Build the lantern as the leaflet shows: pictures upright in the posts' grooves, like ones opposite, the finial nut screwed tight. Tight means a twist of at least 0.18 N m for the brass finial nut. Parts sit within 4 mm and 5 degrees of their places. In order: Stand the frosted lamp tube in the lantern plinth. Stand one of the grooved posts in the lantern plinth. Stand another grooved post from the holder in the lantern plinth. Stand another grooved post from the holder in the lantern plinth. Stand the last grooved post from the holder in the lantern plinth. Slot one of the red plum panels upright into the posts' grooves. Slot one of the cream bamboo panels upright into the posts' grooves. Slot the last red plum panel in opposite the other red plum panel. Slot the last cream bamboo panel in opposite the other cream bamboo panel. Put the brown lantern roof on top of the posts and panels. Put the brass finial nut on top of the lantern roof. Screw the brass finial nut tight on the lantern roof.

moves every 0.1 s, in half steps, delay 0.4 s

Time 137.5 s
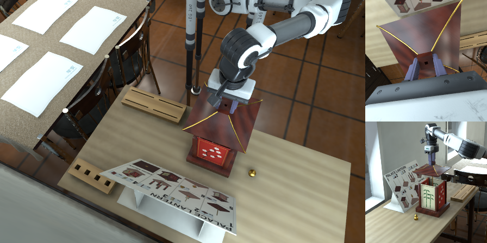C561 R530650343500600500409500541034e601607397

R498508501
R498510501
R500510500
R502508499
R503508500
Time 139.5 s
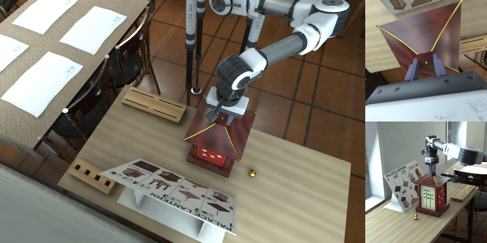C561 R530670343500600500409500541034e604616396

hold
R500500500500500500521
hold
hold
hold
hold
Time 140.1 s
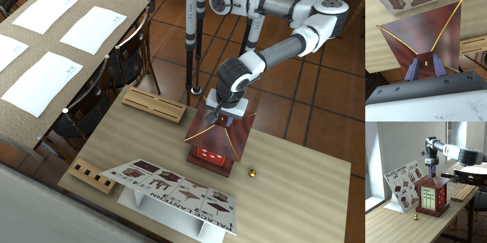C561 R530672343500600500409500541034e604616395

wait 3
R501478502500500500493
R501458502
R504450499500496500500
R511456495500490500500
R526464481500482500500
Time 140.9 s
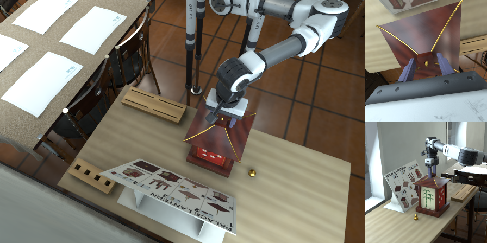C561 R530670343500600500409500541055e604616396

R541472468500476500500
R559486455500472500500
R575504447500470500500
R583526441500470500500
R580542440500472500500
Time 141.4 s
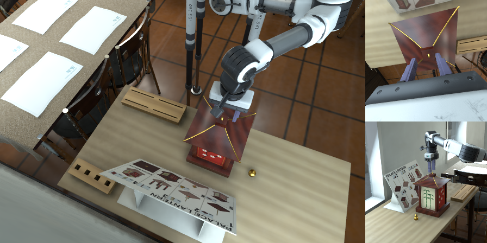C561 R535660340500600500405500530048e604610398

R574558445500472500500
R568572451500472500500
R560588460499470498500e508550494
R547598469499470498500
R532604482499472498500
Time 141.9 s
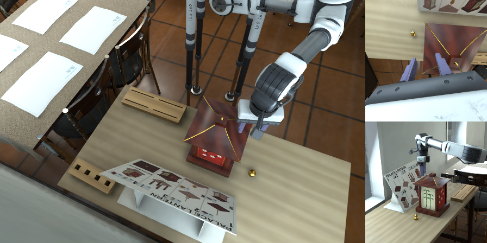C561 R554667326499600500400499505048e607615399

R522606489499472498500
R515608494500470500500
R511608495500470500500
R505606497500472500500
R502598496497474500500
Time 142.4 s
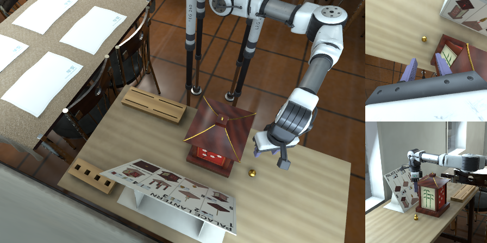C561 R566692319500600500402500479048e608627398

R499580498497482500500
R499558498500490500500
R500536500500496500500
R500518500
hold
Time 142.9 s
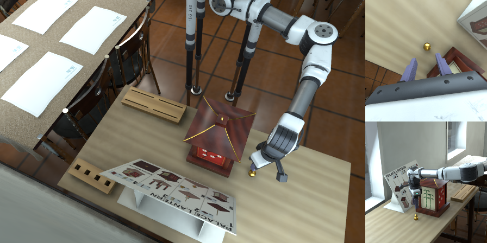C561 R567717318500600500410500457048e608640396

R500502500
hold
hold
hold
R497516500
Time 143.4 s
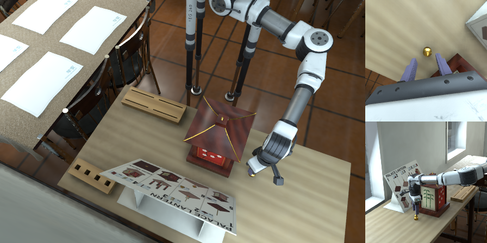C561 R567722318500600500411500455048e607643396

R494534499
R494550499
R497552500
R500542500
R500530500
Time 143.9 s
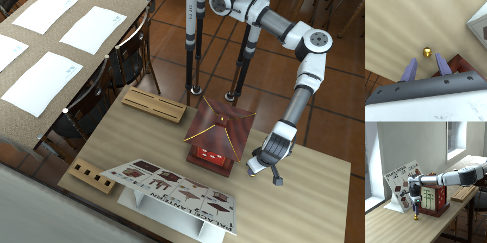C561 R567726317500600500411500455048e606644395

R500518500
R500510500
hold
hold
hold
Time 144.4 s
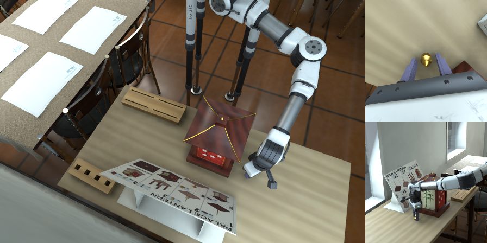C561 R566735317500600500411500455048e605649395

R498500501500500500460
R500500500500500500460
R500500500500500500460
hold
R500500500500500500460
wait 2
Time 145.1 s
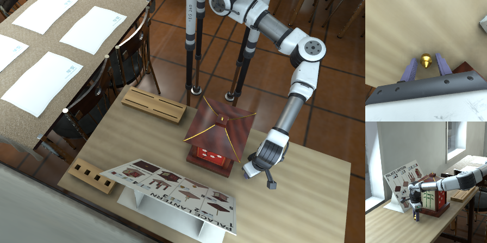C561 R566736317500600500411500455041e605650394

hold
R500486500500498500500
R500464500500494500500
R500432500500486500500
R501408502500478500500e514458510
R498392504500472500500
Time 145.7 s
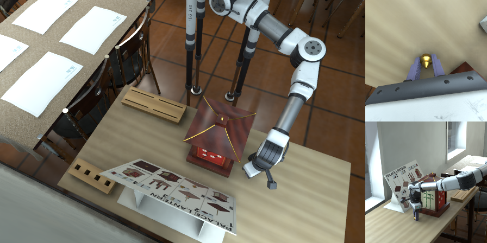C561 R566735317500600500411500455028e605649395

R495386503500468500500
R492386506502468499500
R487386509503468500500
R483388514501468502500
R481390518500468500500
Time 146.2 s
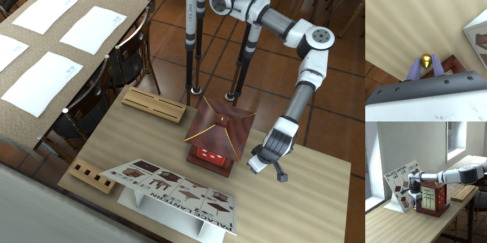C561 R566709318500600499424500435028e608638397

R473396524500468500500
R464400528500468500500
R454408532500468500500
R448414537502470499500
R439422541503470500500
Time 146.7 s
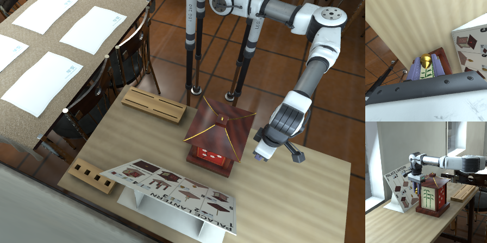C561 R561684322500600500443500418028e609622399

R432430546501468502500e483458500
R430442550500468500500e484462502
R433456550500468500500
R438476544501470502500
R448500534501470502500
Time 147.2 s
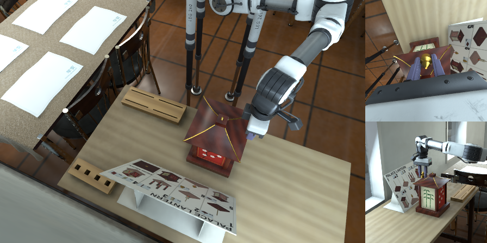C561 R547662332500600500468500405028e606609401

R460518523500474500500
R473530517500482500500
R484528512
R492518506501498502500
R497508500
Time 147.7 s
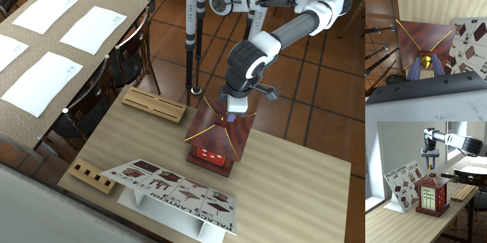C561 R532658342500600500494500400028e602602400

hold
hold
hold
hold
hold
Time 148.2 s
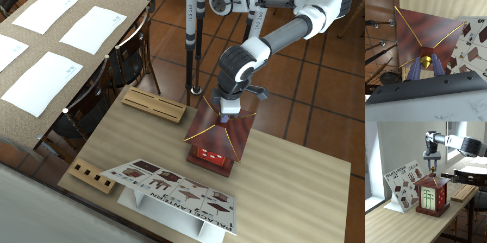C561 R530662343500600500498500400028e601603399

R500502500
R501504502
R501508502
R501508502
R500508500
R500508500
R500500500
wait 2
